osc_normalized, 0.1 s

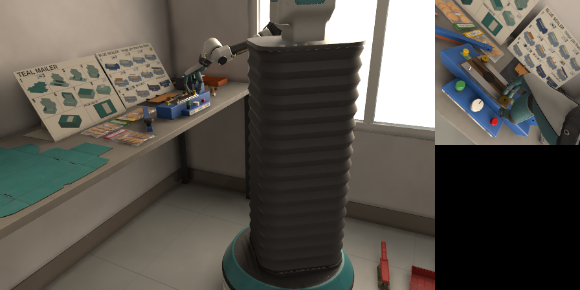R 334 -450 866, 0 0 -100, 91 -42 0, 30, tips 15 24 125, 24 69 125, 6 69 125, -10 40 66, -22 39 60. Base. Camera 397 1229 1277, -9 -92 -38, -99 12 -5

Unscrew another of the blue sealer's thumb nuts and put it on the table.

[-0.003, 0.004, 0.001, -0.003, 0.000, -0.314, 0.37, 0.000, 0.000, 0.000, 0.000, 0.000, 0.000, 0.000, 0.000, 0.000, 0.000, 0.000, 0.000, 0.000, 0.000, 0.000, 0.000, 0.000, 0.000]
